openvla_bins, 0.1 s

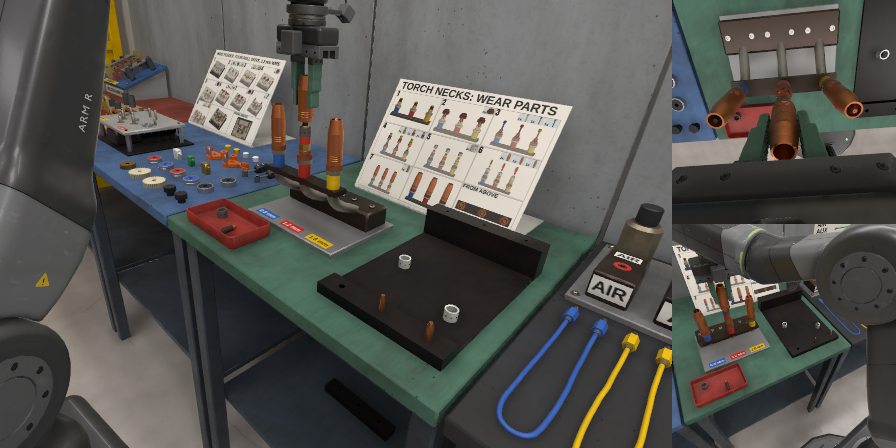R -55 -227 750, -5 89 44, 71 34 -61, 28. Base. Camera 390, 5 -89 -45

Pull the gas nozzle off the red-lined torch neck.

127 124 121 128 128 128 1 128 128 128
